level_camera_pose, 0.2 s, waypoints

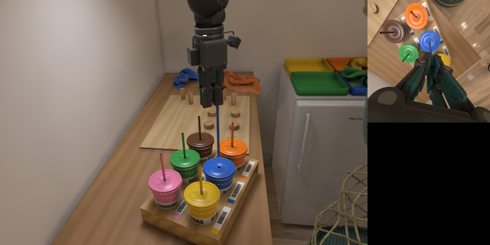R 45 286 613, 0 100 0, 26 0 -97, 5. Camera 1438, -4 49 87, 100 8 0
R511571403500600500526500403005

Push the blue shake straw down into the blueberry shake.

R511576403500600500527500404000
